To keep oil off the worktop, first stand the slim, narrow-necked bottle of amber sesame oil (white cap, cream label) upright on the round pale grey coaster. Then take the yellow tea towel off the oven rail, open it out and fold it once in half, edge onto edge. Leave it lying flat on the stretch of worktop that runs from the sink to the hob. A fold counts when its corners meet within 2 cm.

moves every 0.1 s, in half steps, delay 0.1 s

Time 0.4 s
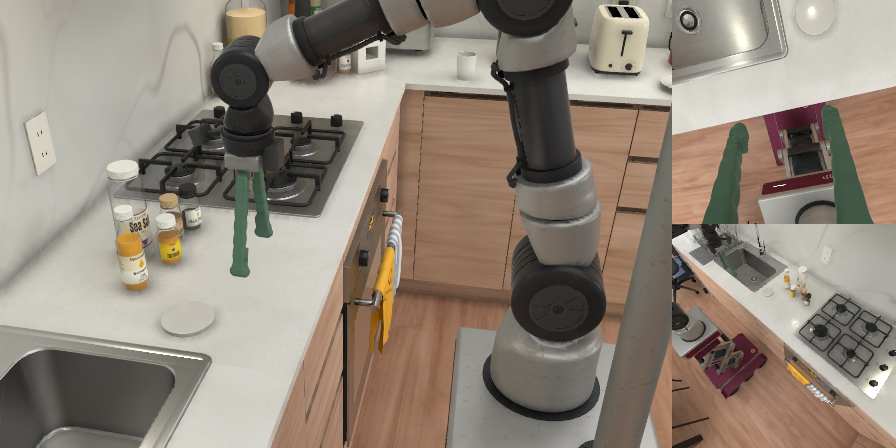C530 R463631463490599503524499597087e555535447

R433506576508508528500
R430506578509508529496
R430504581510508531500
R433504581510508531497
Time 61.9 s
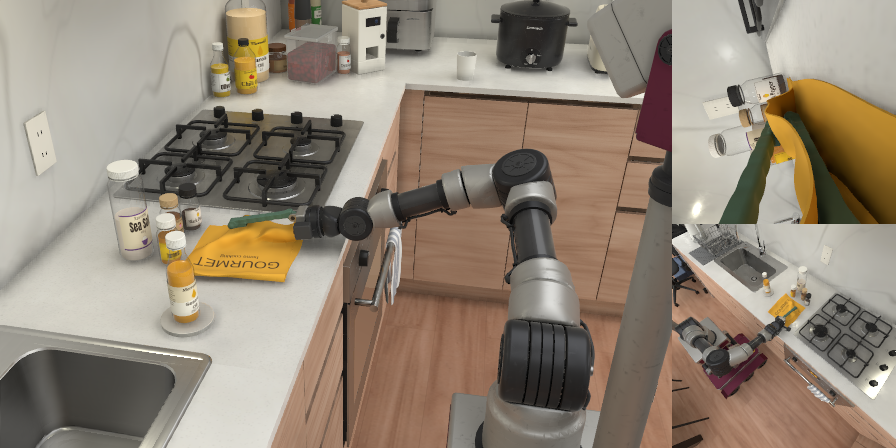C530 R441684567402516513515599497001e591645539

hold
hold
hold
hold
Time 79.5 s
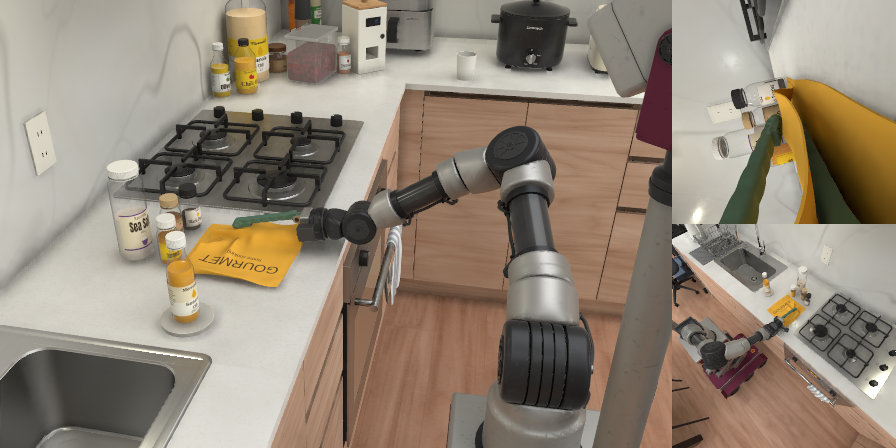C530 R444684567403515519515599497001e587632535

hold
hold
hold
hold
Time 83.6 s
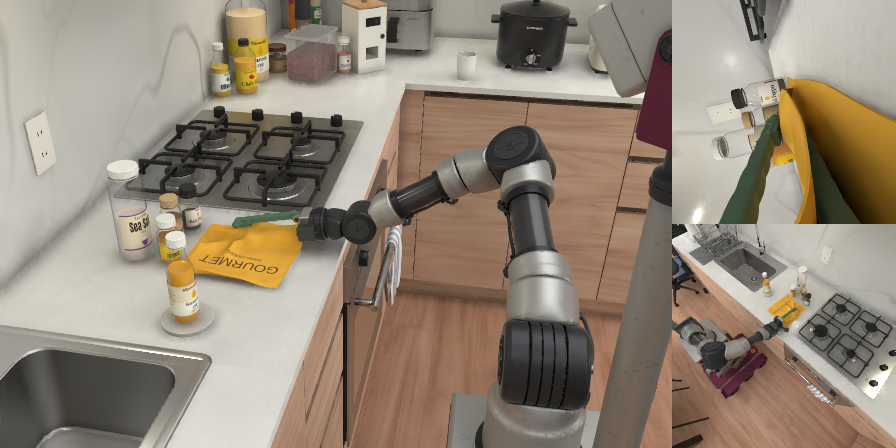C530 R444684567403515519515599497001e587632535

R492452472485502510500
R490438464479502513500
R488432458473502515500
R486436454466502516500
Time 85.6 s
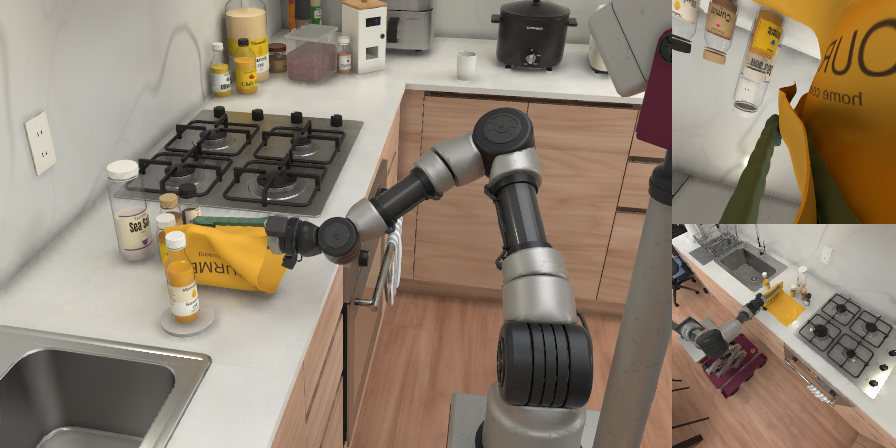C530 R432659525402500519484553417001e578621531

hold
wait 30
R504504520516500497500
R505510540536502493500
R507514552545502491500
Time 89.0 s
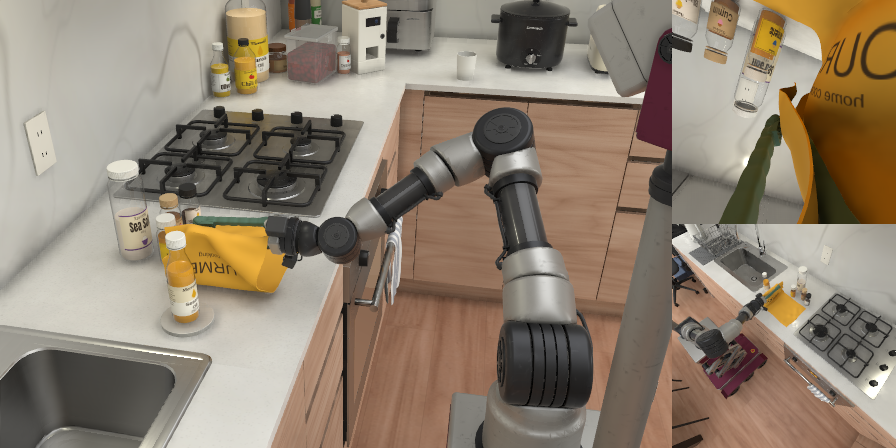C530 R432660528402500519485561422001e578621531

R507516554546502489500
R507518557546502489500e463498497
R507522557546502489500e460502500
R506524556545502488500e463512506
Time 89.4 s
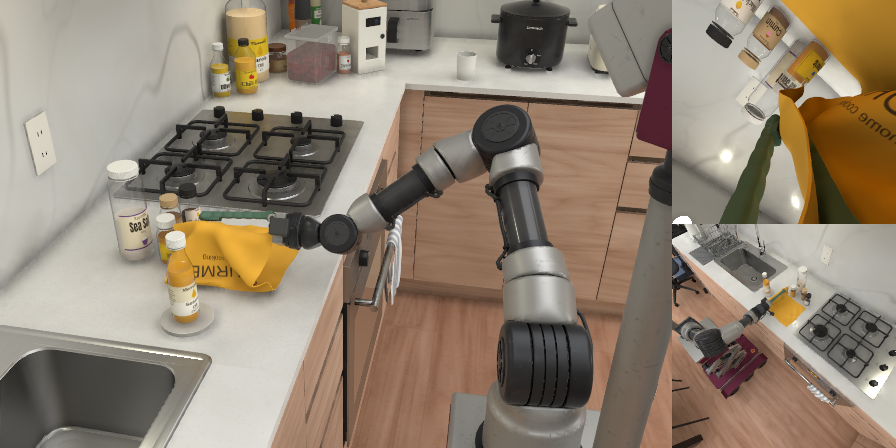C530 R433664540402501520490585448001e577619530

R506526559542502488500e462518509
R504528557538500489500e465524512
R504528554535500488500e465528514
R506528553532500488500e464528513
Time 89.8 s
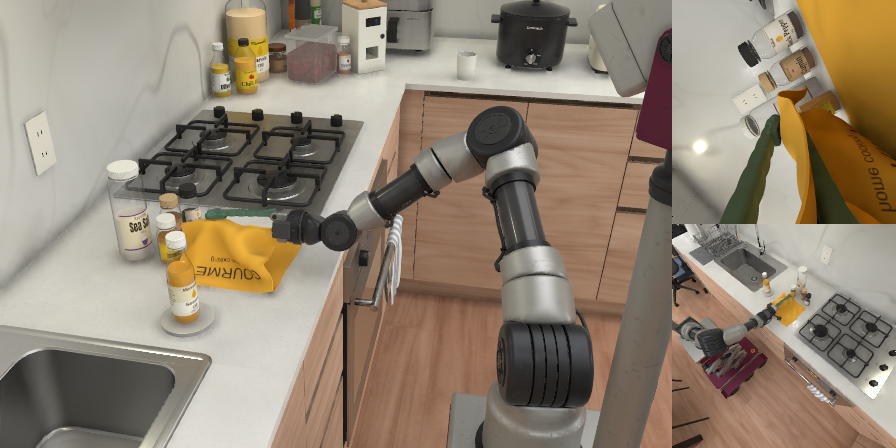C530 R434670552402504521499597477001e576622531

R504530547528498489500e462528511
R503530540522498489500e465528512
R506528534514500488500e467524510
R512526526506500489500
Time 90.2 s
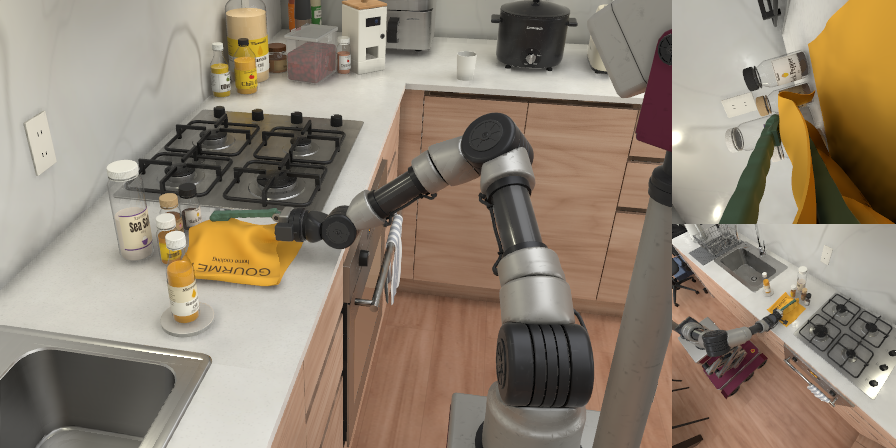C530 R434677562403508521507600496001e575625533

R517528520501500492500
R519524516499500493500
R517518514499500493500
R512510508
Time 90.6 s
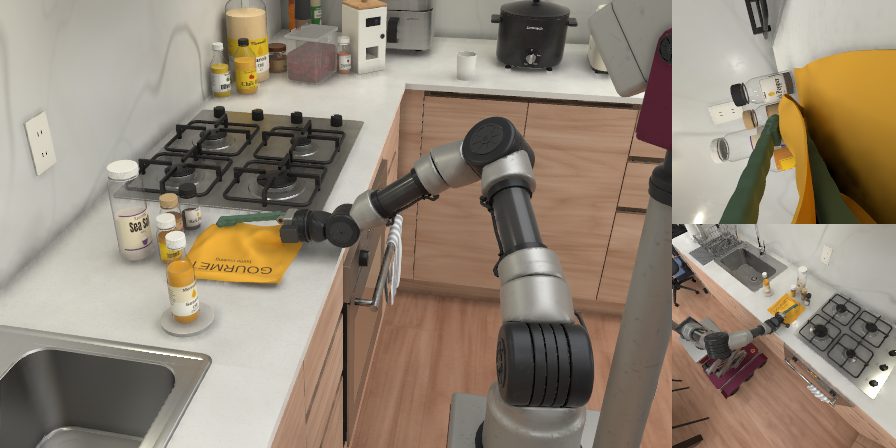C530 R437683566403514521514599497001e577627534

hold
hold
hold
hold
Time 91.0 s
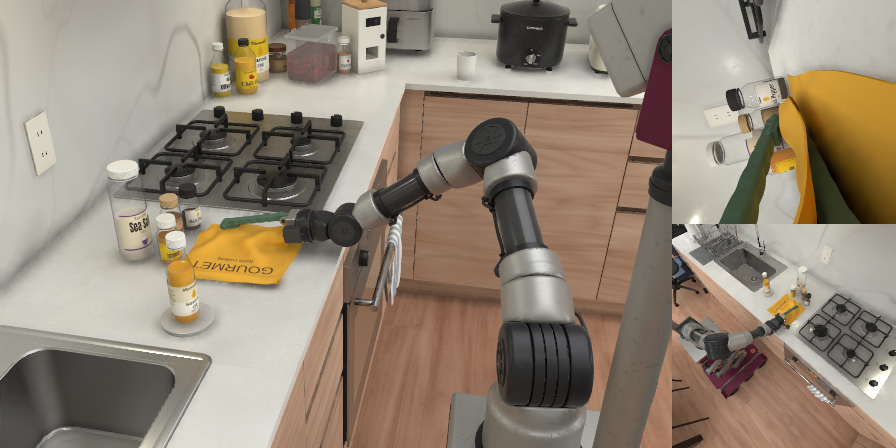C530 R438684567403515521515599497001e577627534

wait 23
R502486493516498497500
R500474487531496497500
R500470484537496497500
R500476487533496498500
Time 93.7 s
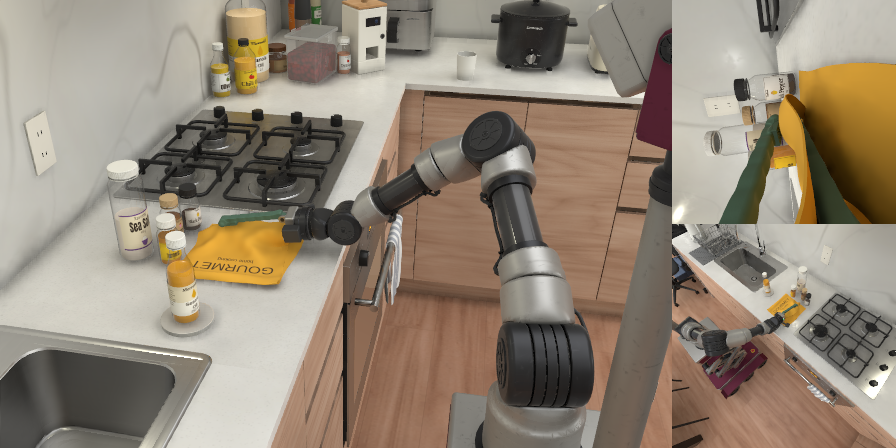C530 R437680565403513521517597519001e574621531

R501486492520498499500
hold
hold
hold
R503496500
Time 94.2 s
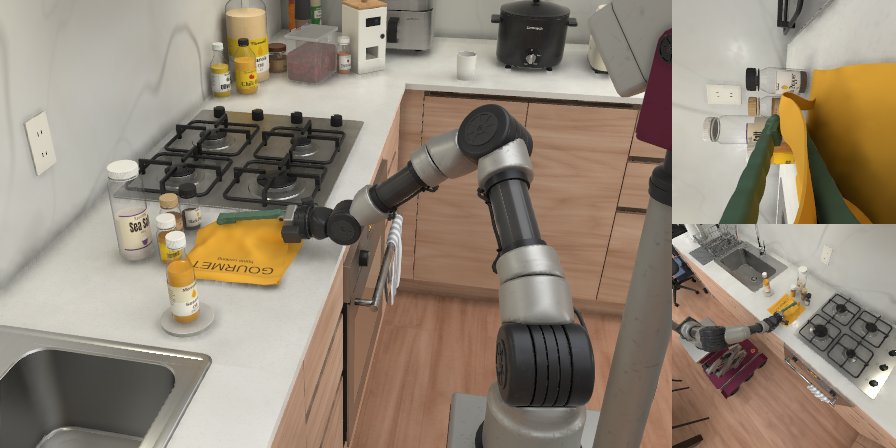C530 R437679564403512522518595524001e573619529

hold
hold
R503498500
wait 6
R498484489495500507500
R490474479490500513500
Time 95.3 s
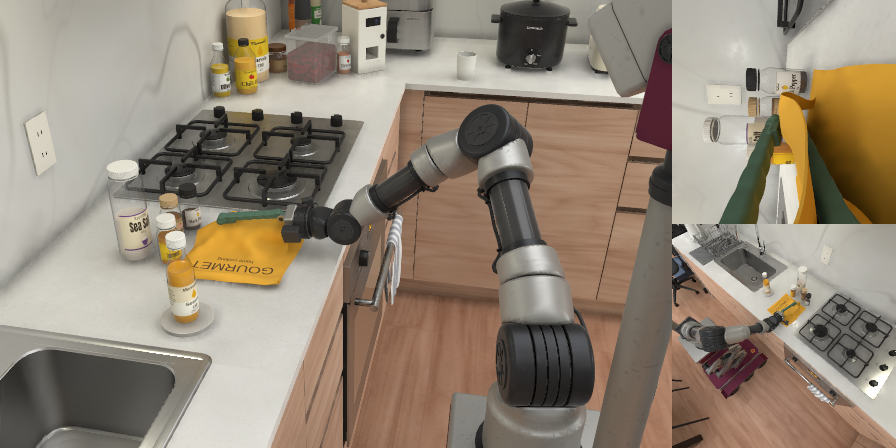C530 R437678564403512522517596524001e573619529

R477480483490502513500
R468492493489500509500
R474506501487500503500
R491516505484502500500
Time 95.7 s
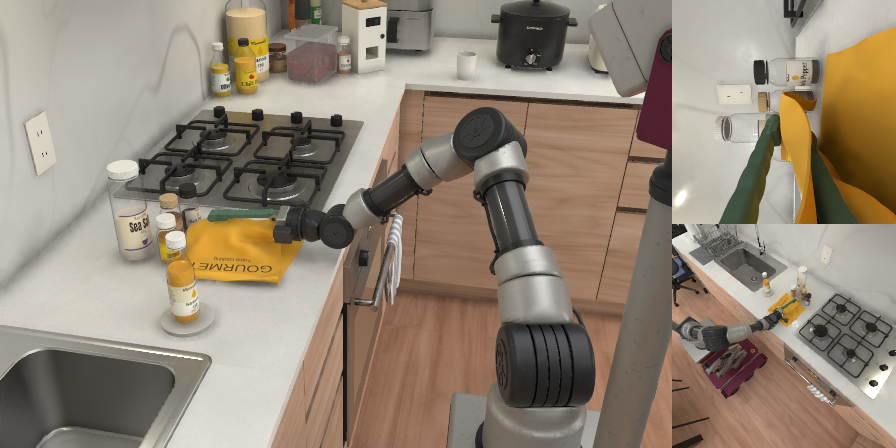C530 R430676561402506521510599514001e569622531

R508518503485502497500
R518518506486502496500
R524518506488500495500
R525518508488500495500
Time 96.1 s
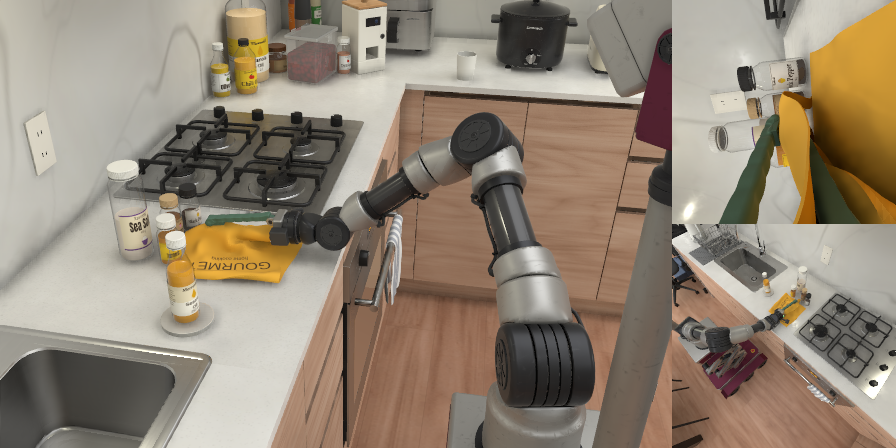C530 R432680562403511522512599505001e572624532

R523516509489500494500
R523514512490502495500
R518508518
R511502522
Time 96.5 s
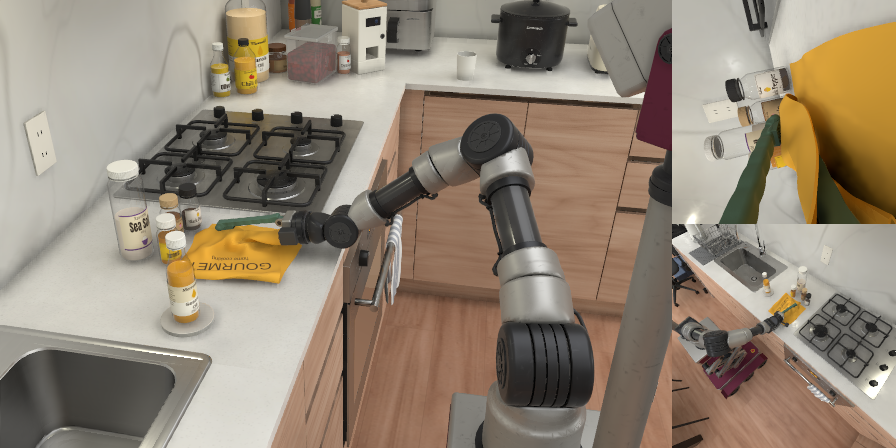C530 R437684564404516521515599497001e576625533

R507498518
hold
R503498500
hold
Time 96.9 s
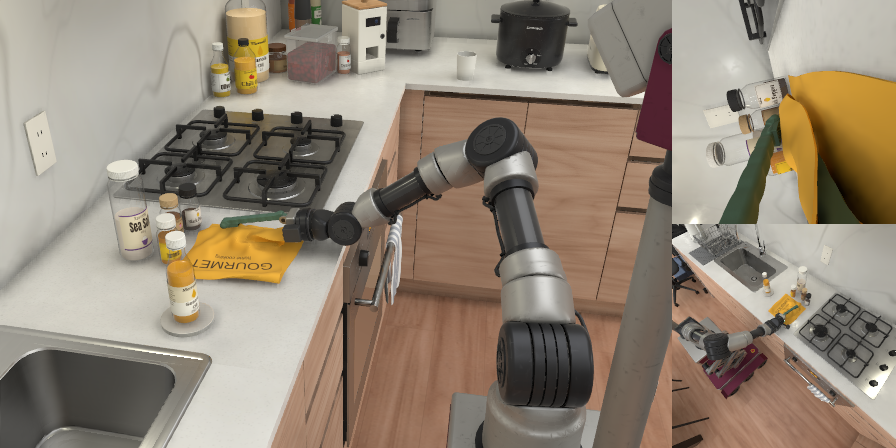C530 R438684567404516521516599497001e577627534

hold
hold
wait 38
R504476486504500502500
R504452470510498505500
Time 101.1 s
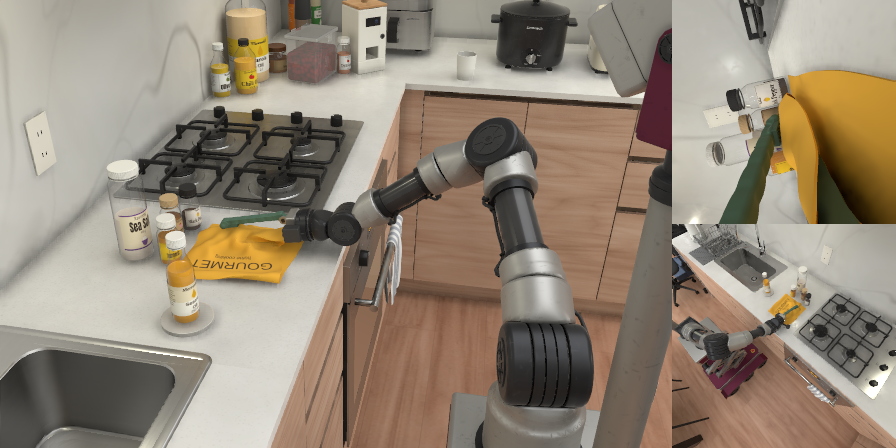C530 R438682566404515522515599498001e577625533

R504436459514498504500
R505432456517498504500
R502432451517498504500
R500434445517498504500
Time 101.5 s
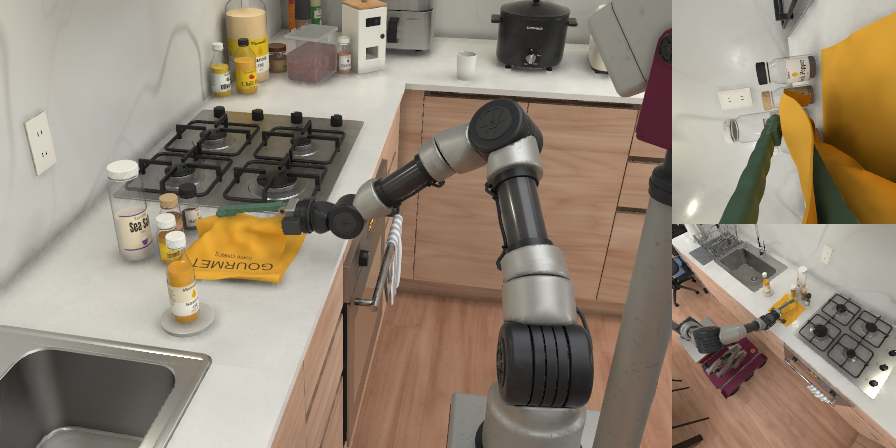C530 R438669557403510522513599510001e576612525

R498438436520498501500
R497444429523498502500
R497456426521498500500
R497470429520498499500
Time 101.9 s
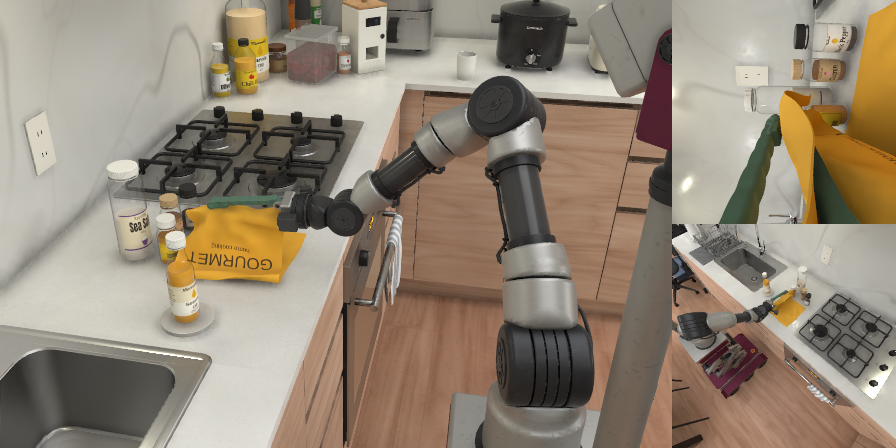C530 R436657541403507522512596525001e572598513

R497486432518498500500
R498502439517500498500
R504518470515500495500
R510524505512498495500
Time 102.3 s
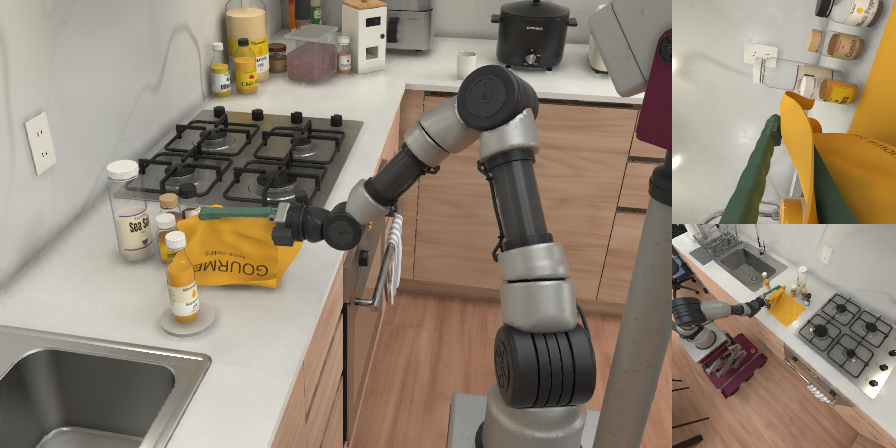C530 R435658530403506522514592537001e566593506

R516524534509498495500
R518522548507498496500
R516516547505500496500
R514514541505500496500
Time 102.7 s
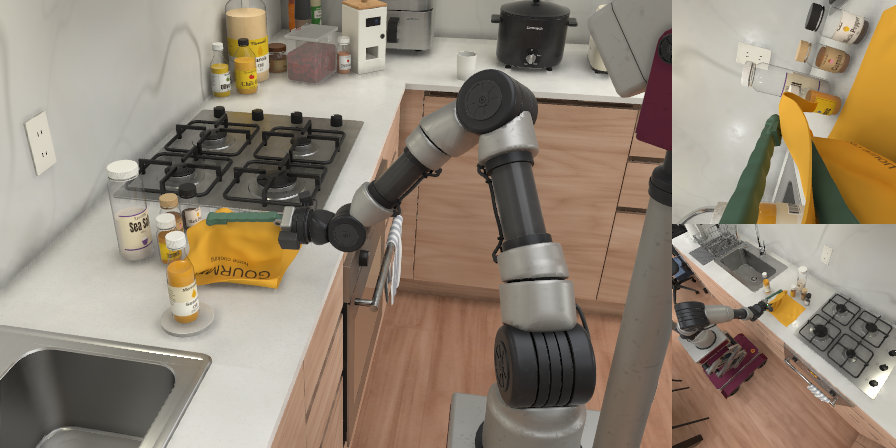C530 R438663538403508521516589543001e568597512

R510508523
R508502509
hold
hold
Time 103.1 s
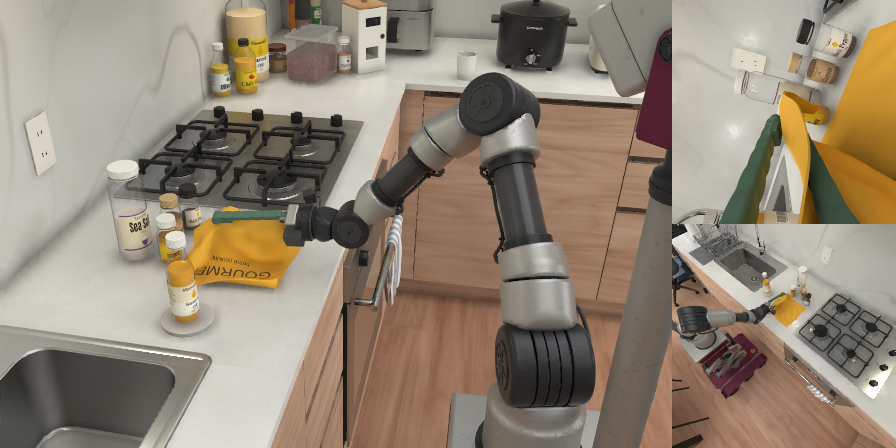C530 R439664541403509521517588544001e569598513

hold
hold
hold
hold
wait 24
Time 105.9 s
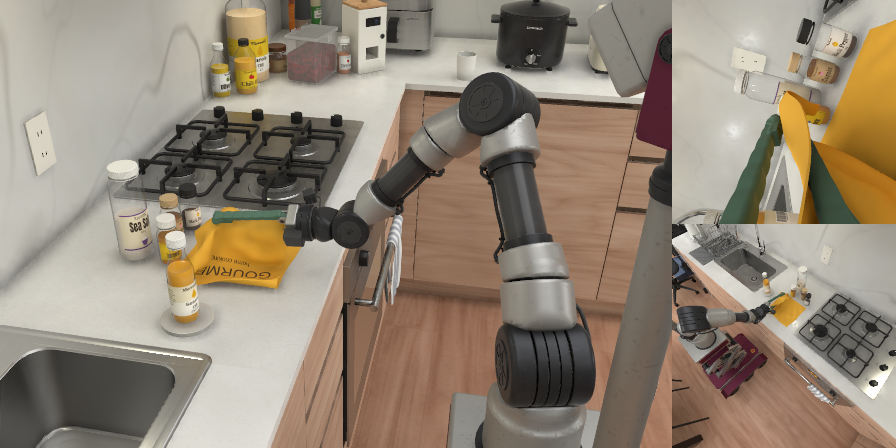C530 R439664541403509521517588544001e569598513

hold
hold
hold
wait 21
R494508521496502501500
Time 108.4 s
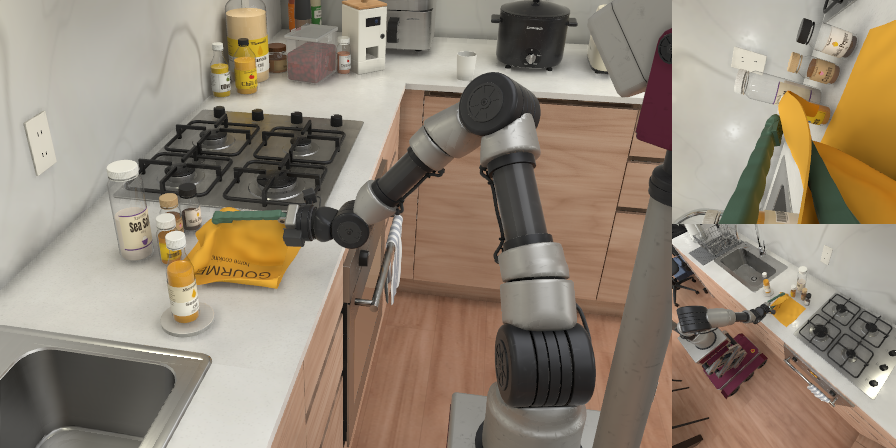C530 R439664541403509521517588544001e569598513

R486518541489502502500
R483526554484502503500
R487526556483502504500
R489526552481502506500
